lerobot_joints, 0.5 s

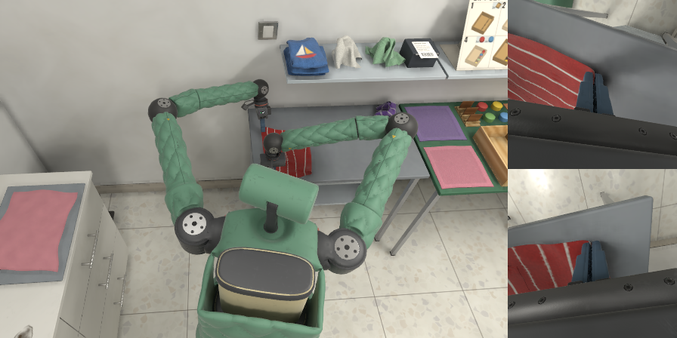R joints 105 25 -110 125 -87 73 -96, 556 25 743, 1 -3 -100, -22 97 -3, 2. L joints 98 31 -107 84 123 -85 -29, 812 98 758, -40 -17 -90, 88 20 -43, 2. Torso joints 449. Base. Camera -488 7 2120, 61 6 -79, 14 -99 3
{"right_j1.pos": 104.9, "right_j2.pos": 25.5, "right_j3.pos": -110.2, "right_j4.pos": 124.7, "right_j5.pos": -87.3, "right_j6.pos": 73.2, "right_j7.pos": -96.5, "right_grip.pos": 2, "left_j1.pos": 97.8, "left_j2.pos": 31.0, "left_j3.pos": -107.0, "left_j4.pos": 83.9, "left_j5.pos": 122.6, "left_j6.pos": -85.3, "left_j7.pos": -28.8, "left_grip.pos": 2, "t1.pos": 449.1, "forward.pos": 0.0, "left.pos": 0.0, "turn_left.pos": 0.0}

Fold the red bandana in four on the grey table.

{"right_j1.pos": 104.7, "right_j2.pos": 25.7, "right_j3.pos": -110.4, "right_j4.pos": 124.8, "right_j5.pos": -87.6, "right_j6.pos": 73.2, "right_j7.pos": -96.6, "right_grip.pos": 3, "left_j1.pos": 97.8, "left_j2.pos": 31.0, "left_j3.pos": -107.0, "left_j4.pos": 83.9, "left_j5.pos": 122.5, "left_j6.pos": -85.3, "left_j7.pos": -28.8, "left_grip.pos": 3, "t1.pos": 449.1, "forward.pos": 0.0, "left.pos": 0.0, "turn_left.pos": 0.0}
